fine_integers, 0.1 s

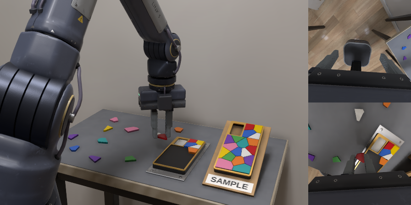R 294 -517 58, 1 0 -100, -19 -98 0, 23. L 446 -7 251, 0 0 -100, 0 -100 0, 110. Base. Camera -485 -191 437, 88 -35 -33, -37 -93 0
29353,-51679,5830,-31241,3060,-130,2288,44584,-725,25059,-31399,2,36,11000,0,0,0

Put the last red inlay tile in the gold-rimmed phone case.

25305,-54390,5088,-30149,8770,-122,1700,44570,-733,25072,-31407,1,14,11000,1,-1,-1
